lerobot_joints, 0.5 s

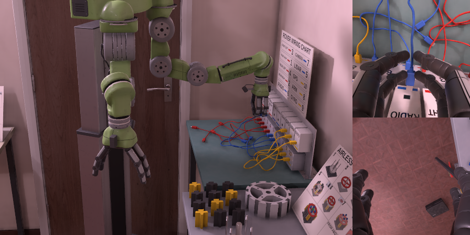R joints 63 6 88 23 111 158 44, 297 -617 297, 0 0 -100, 100 7 0, 126, tips 18 -74 147, 18 74 147, -18 74 147, -18 -74 147. L joints 24 -2 65 44 54 -137 -30, 508 379 161, 1 -3 -100, -53 85 -3, 4, tips 18 10 146, 18 -10 146, -18 -13 147, -18 13 147. Torso joints 821. Base. Camera 847 -1629 918, -33 87 -37, 93 36 1
{"right_j1.pos": 62.9, "right_j2.pos": 5.6, "right_j3.pos": 87.7, "right_j4.pos": 23.2, "right_j5.pos": 110.9, "right_j6.pos": 158.5, "right_j7.pos": 43.9, "right_grip.pos": 100, "right_thumb_x.pos": 18.4, "right_thumb_y.pos": -73.8, "right_thumb_z.pos": 146.7, "right_index_x.pos": 18.4, "right_index_y.pos": 73.7, "right_index_z.pos": 146.7, "right_middle_x.pos": -18.4, "right_middle_y.pos": 73.7, "right_middle_z.pos": 146.7, "right_ring_x.pos": -18.4, "right_ring_y.pos": -73.7, "right_ring_z.pos": 146.7, "left_j1.pos": 24.2, "left_j2.pos": -1.5, "left_j3.pos": 64.9, "left_j4.pos": 44.0, "left_j5.pos": 53.9, "left_j6.pos": -137.0, "left_j7.pos": -29.6, "left_grip.pos": 3, "left_thumb_x.pos": 18.4, "left_thumb_y.pos": 10.0, "left_thumb_z.pos": 146.3, "left_index_x.pos": 18.4, "left_index_y.pos": -10.2, "left_index_z.pos": 146.2, "left_middle_x.pos": -18.4, "left_middle_y.pos": -13.0, "left_middle_z.pos": 147.3, "left_ring_x.pos": -18.4, "left_ring_y.pos": 13.0, "left_ring_z.pos": 147.2, "t1.pos": 821.2, "forward.pos": 0.0, "left.pos": 0.0, "turn_left.pos": 0.0}

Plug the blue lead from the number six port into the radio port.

{"right_j1.pos": 62.9, "right_j2.pos": 5.6, "right_j3.pos": 87.7, "right_j4.pos": 23.2, "right_j5.pos": 110.9, "right_j6.pos": 158.5, "right_j7.pos": 43.9, "right_grip.pos": 100, "right_thumb_x.pos": 18.4, "right_thumb_y.pos": -73.8, "right_thumb_z.pos": 146.7, "right_index_x.pos": 18.4, "right_index_y.pos": 73.6, "right_index_z.pos": 146.7, "right_middle_x.pos": -18.4, "right_middle_y.pos": 73.6, "right_middle_z.pos": 146.7, "right_ring_x.pos": -18.4, "right_ring_y.pos": -73.6, "right_ring_z.pos": 146.7, "left_j1.pos": 24.2, "left_j2.pos": -0.6, "left_j3.pos": 63.0, "left_j4.pos": 45.4, "left_j5.pos": 54.3, "left_j6.pos": -137.6, "left_j7.pos": -29.2, "left_grip.pos": 4, "left_thumb_x.pos": 18.4, "left_thumb_y.pos": 10.1, "left_thumb_z.pos": 146.4, "left_index_x.pos": 18.4, "left_index_y.pos": -10.5, "left_index_z.pos": 146.3, "left_middle_x.pos": -18.4, "left_middle_y.pos": 17.0, "left_middle_z.pos": 131.8, "left_ring_x.pos": -18.4, "left_ring_y.pos": -16.0, "left_ring_z.pos": 132.2, "t1.pos": 821.2, "forward.pos": -0.1, "left.pos": 0.0, "turn_left.pos": 0.0}
